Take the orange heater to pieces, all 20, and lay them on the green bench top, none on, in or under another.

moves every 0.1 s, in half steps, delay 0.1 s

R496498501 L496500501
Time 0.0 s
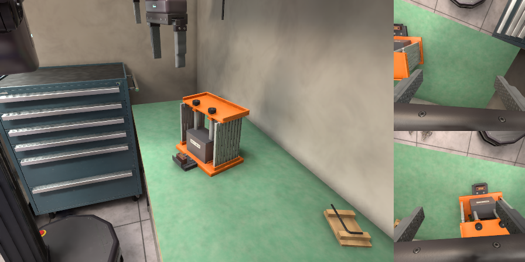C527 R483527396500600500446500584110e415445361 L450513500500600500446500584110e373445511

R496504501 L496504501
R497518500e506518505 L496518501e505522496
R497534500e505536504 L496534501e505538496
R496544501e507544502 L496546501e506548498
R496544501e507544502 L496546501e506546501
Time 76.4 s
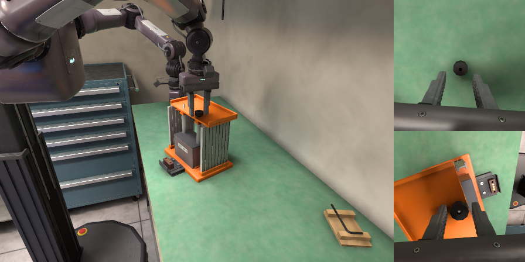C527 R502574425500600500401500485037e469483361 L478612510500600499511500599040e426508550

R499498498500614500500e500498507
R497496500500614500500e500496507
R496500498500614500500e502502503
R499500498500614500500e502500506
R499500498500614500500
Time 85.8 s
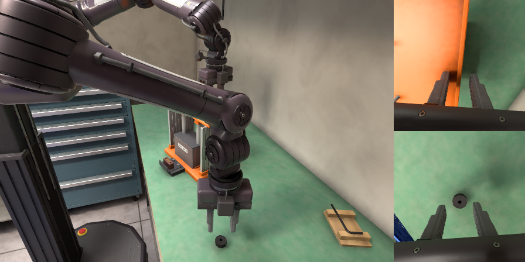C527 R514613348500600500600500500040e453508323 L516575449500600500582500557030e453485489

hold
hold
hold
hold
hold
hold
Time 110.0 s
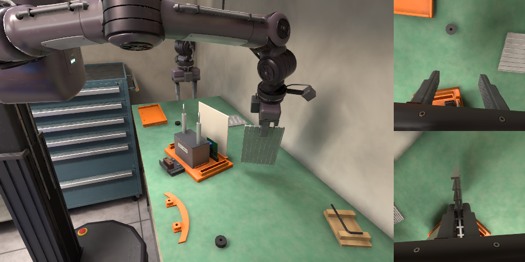C527 R552581404512593535471537412010e472504353 L491583494500600500594500535057e435491538

R553518484529572486500 L544438408500486500500e551450410
R553520484526572481500 L547448403500484500500e550466403
R548524484523572478500 L549456401500484500500e547472393
R544528485519570476500 L549464399500484500500e543482386
R538532487517562475500 L551472398499484498500e540500386
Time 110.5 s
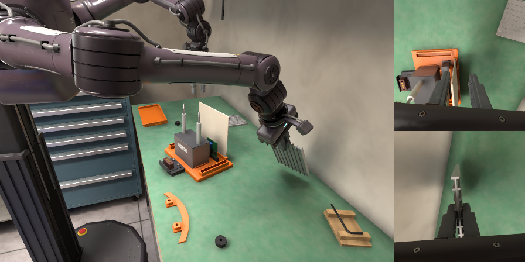C527 R566589398553578533434562458010e466518338 L505569466500600501588500548028e447480511

R524534492511546482500 L546486404499486498500e534514388
R513530498506528488500 L541498417500486500500e522514389
R504520502502512493500 L527510445499490498500e514516422
R498514501500504497540 L511516474499496498500
R496504505500502497540 L499510496
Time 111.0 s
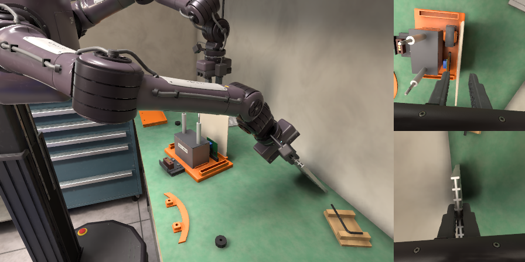C527 R571598396567571522432570478010e465525339 L515570447500600501582500557028e452483489

R495500506500500497540 L497502502
R495498504500500500540
R496498501500500500540
R498496501500500500530
hold
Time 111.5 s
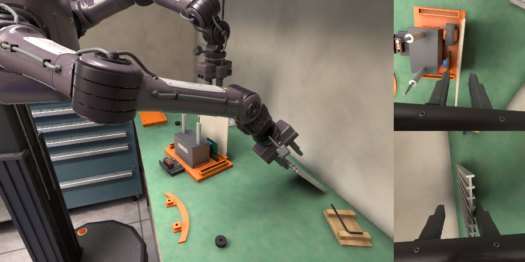C527 R571598397567571521433571479050e465525339 L515570447500600501582500557028e453483488

hold
hold
hold
R496500501
R488510497
R479522495
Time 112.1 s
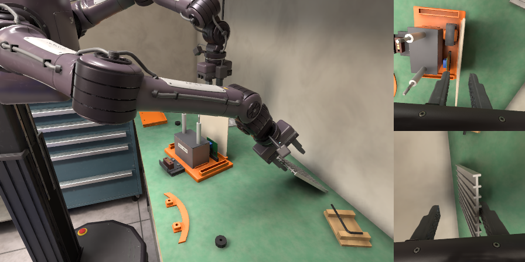C527 R570599397567571522433571479060e465525338 L515570447500600501582500557028e453483488

R475534493
R471542491
R471548494e493516498
R475548493e498516504
R479546495e500516507
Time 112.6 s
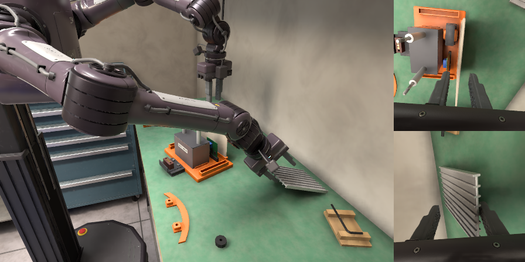C527 R564610395567571521432571479060e462529336 L515570447500600501582500557028e453483488

R479540495e499516506
R474522495e490512493
R468504491e489502486
R468498491e488498484
R474496495
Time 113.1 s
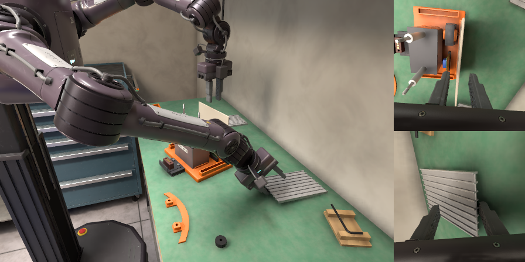C527 R558617393567571522433571479060e459531333 L515570447500600501582500557028e453483488

R483498497
R494498499
hold
hold
hold
